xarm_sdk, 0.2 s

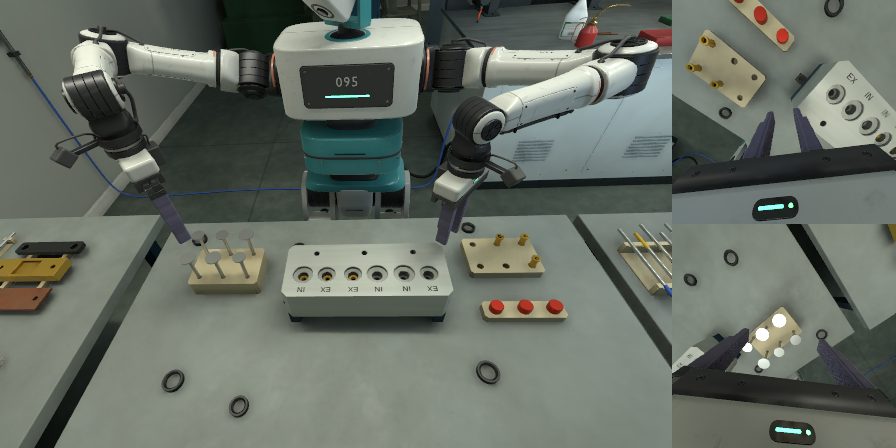R 419 -356 226, 0 0 -100, -71 -71 0, 128. L 367 224 145, 1 -1 -100, 78 -63 1, 35. Base. Camera 861 58 664, -70 -11 -71, -9 99 -7
right.set_servo_cartesian([418.8, -356.0, 226.5, -180.0, 0.4, -44.9])
right.set_gripper_position(850)
left.set_servo_cartesian([367.1, 223.8, 144.7, 179.4, 0.1, 51.0])
left.set_gripper_position(235)
base.move(0.0, 0.0, 0.0)

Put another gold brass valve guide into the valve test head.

right.set_servo_cartesian([418.8, -355.9, 226.9, -180.0, 0.3, -44.9])
left.set_servo_cartesian([343.2, 272.8, 133.7, 180.0, 0.0, 51.0])
